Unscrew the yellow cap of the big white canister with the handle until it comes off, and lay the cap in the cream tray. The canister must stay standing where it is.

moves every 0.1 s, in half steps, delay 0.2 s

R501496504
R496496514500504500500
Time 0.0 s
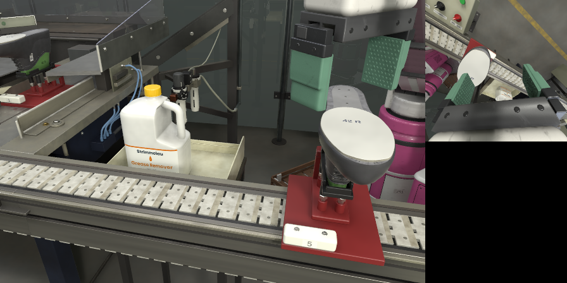C528 R535536336500600500414500449094e549496356

R487496529500510500500
R475496551500516500500
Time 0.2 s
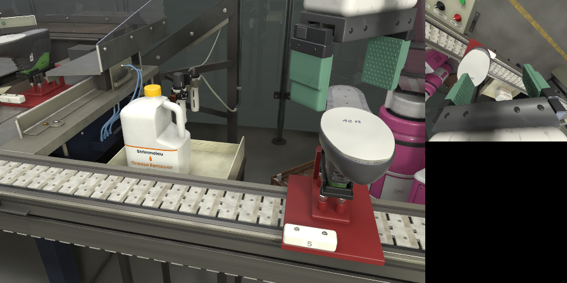C528 R535536336500600500414500450094e549496356

R465500568500522500500
R458502585500528500500
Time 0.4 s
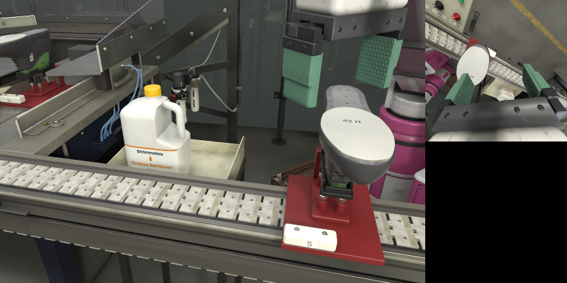C528 R534536339500600500412500453094e548496358

R452504595500530500500
R446506603500530500500
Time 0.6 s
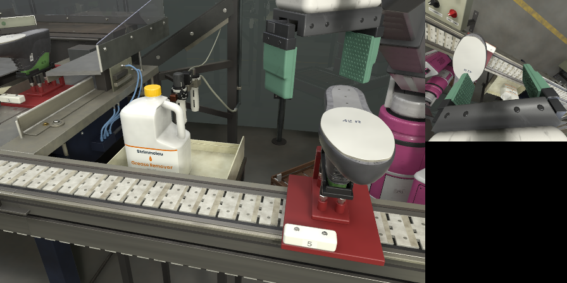C528 R530536346500600500408500461094e545496364

R444508603500530500500
R444508603500528500500
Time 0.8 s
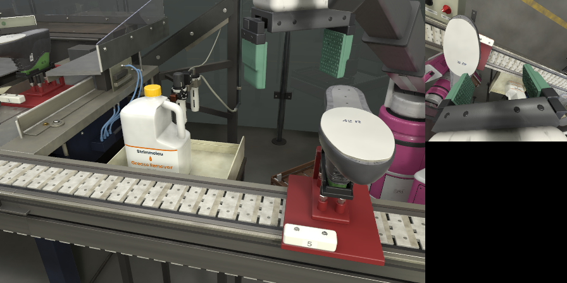C528 R525537356500600500404500471094e541497372

R446510603500528500500
R446512603501528502500
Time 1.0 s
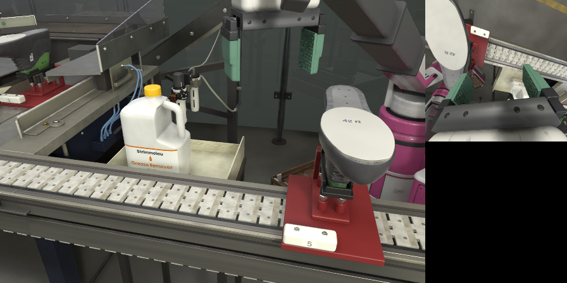C528 R519539366500600500402500481094e536499382

R446512601501530502500
R444512601500530500500
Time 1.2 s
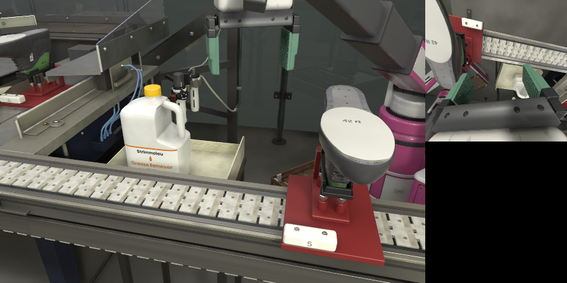C528 R515540374500600500401500488094e531500391

R446512601500530500500
R446514603500528500500
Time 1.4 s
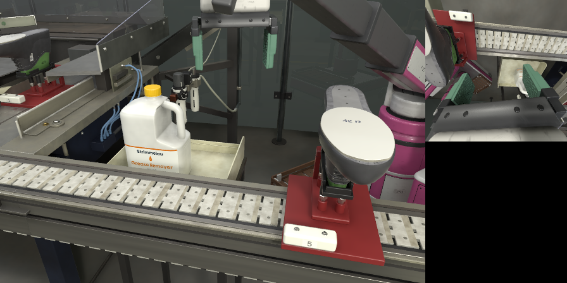C528 R508542386500600500400500501094e526502401

R446514603500528500500
R444516601500528500500
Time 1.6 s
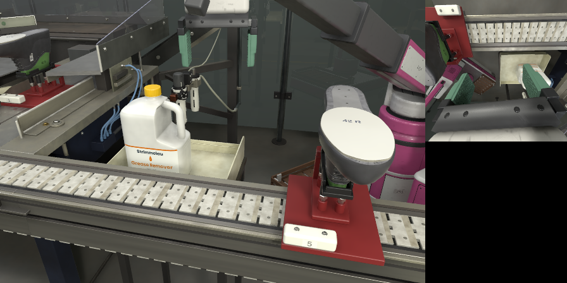C528 R502543396500600500401500512094e521503410

R446516601501530502500
R446518601501530502500
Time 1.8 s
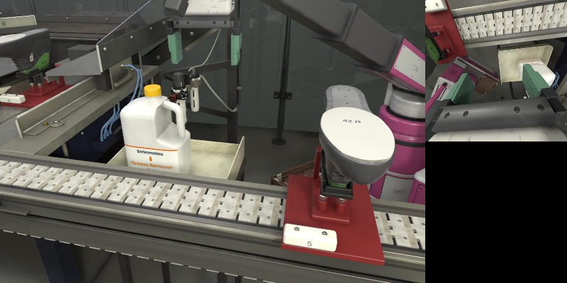C528 R497545407501600500402501521094e516505419

R446518601500530500500
R445520599500528500500
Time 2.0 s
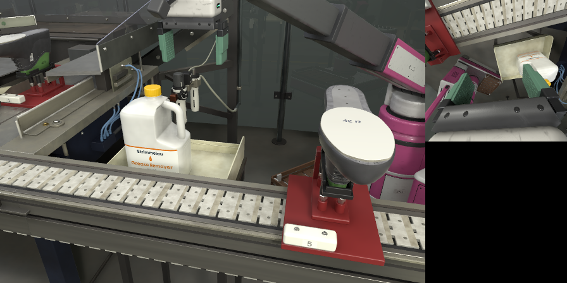C528 R491547417500600500405500531094e512507428

R448522600500528500500
R448522600501528502500
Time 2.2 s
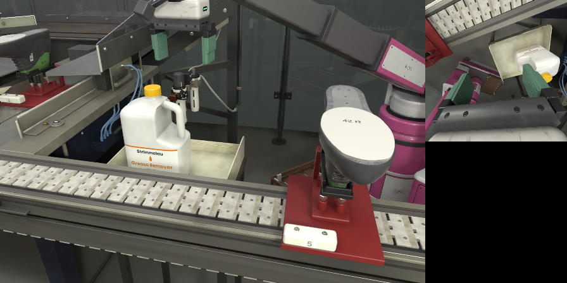C528 R486550426500600500409501541094e507509438

R446522601502530499500
R447524598502530499500
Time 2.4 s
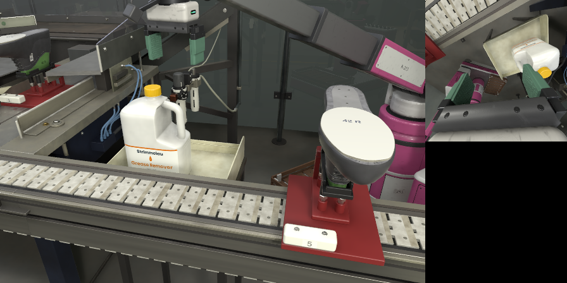C528 R480552436500600499413500550094e502512447

R447526598500530500500
R449528598501528502500
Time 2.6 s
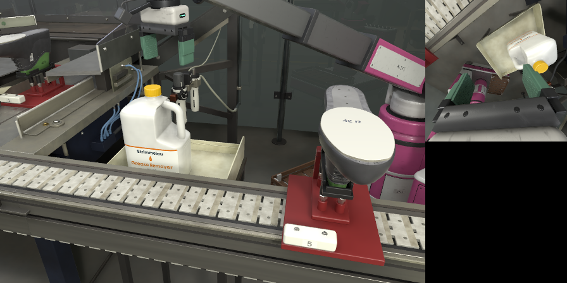C528 R475555446501600500419500559094e497514456

R448530600501528502500
R452532593500528500500
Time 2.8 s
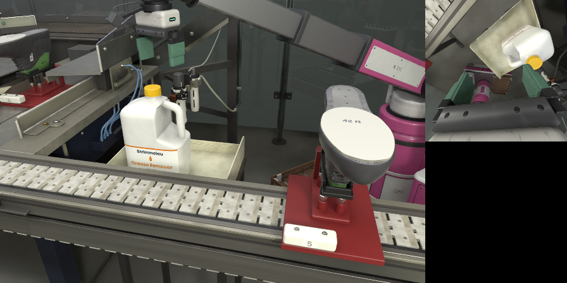C528 R471557453500600500424500565094e492517464

R459530581500530500500
R468524563500526500500
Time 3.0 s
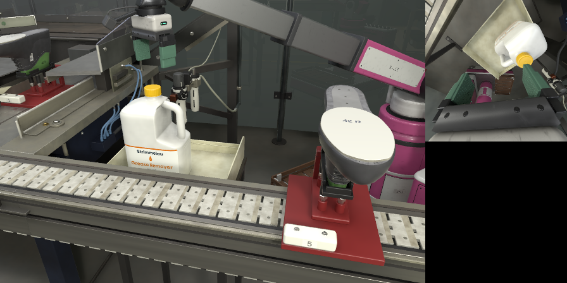C528 R464561466500600500432500574094e488520473

R476518548501520502500
R486510531500512500500
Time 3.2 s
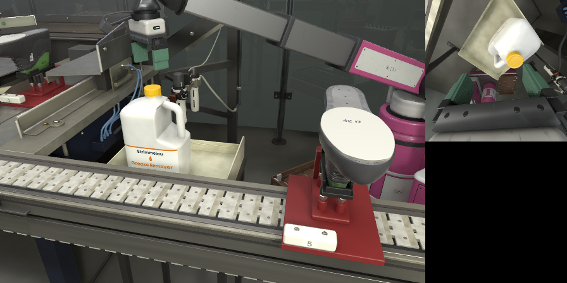C528 R460565473500600500441500580094e484523481

hold
hold
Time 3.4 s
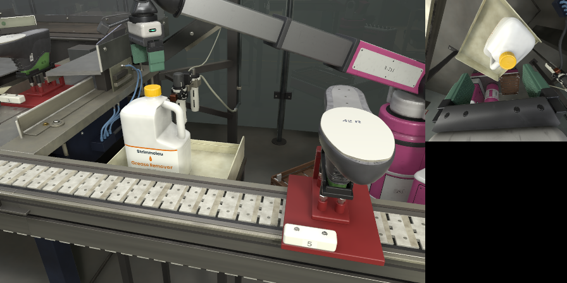C528 R458567477500600500446500584094e481525485

hold
R501498502
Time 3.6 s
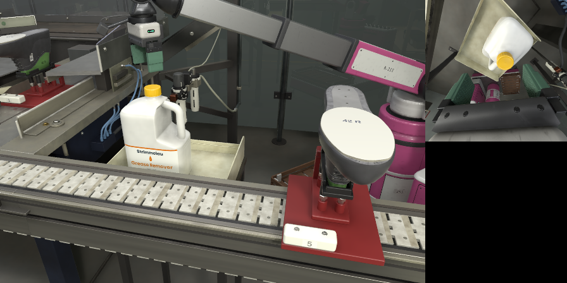C528 R458567478500600500447501585094e480526487

hold
hold
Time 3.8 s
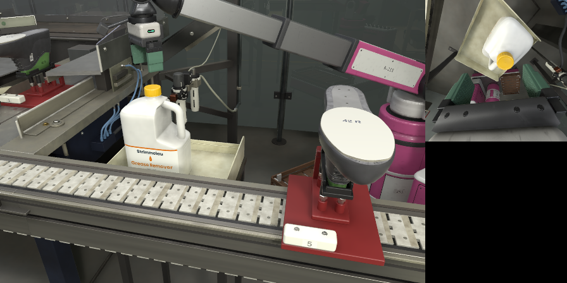C528 R458567478500600500447500585094e480526487

R503494503
hold
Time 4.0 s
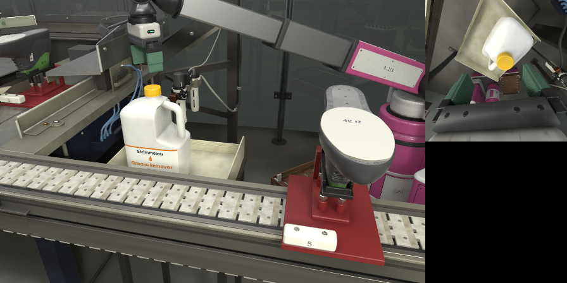C528 R457567478500600500447500585094e480526487

hold
hold
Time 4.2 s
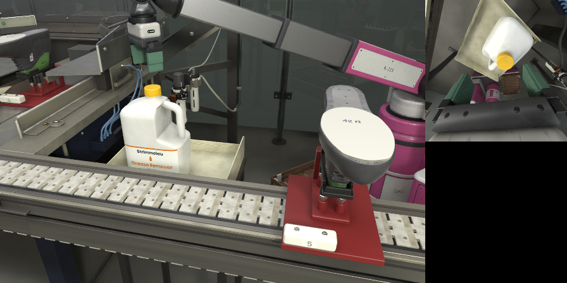C528 R458567479500600500447500584094e480526487

R500510515501502502500
R501524527501502502486
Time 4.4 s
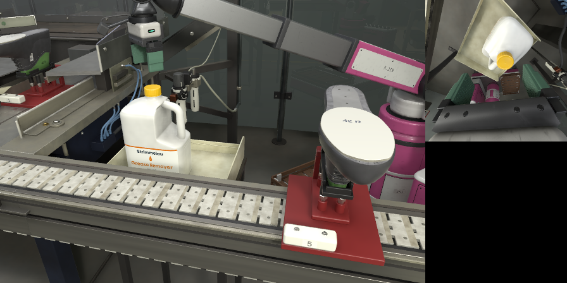C528 R458567479500600500446500584094e481526487

R501540533500504500500
R502550529
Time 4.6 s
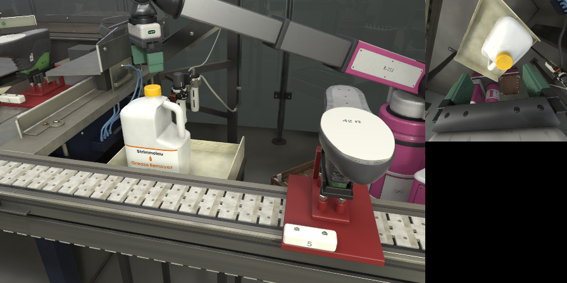C528 R457569480500600500447500585094e481526488

R502558520500502500500
R501562512501500502488
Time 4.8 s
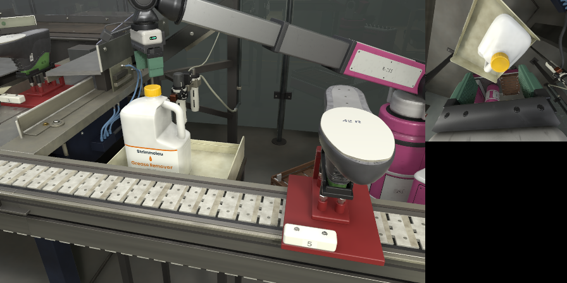C528 R458573483500600500448500586080e481530490

R500554506
R501542504500500500500
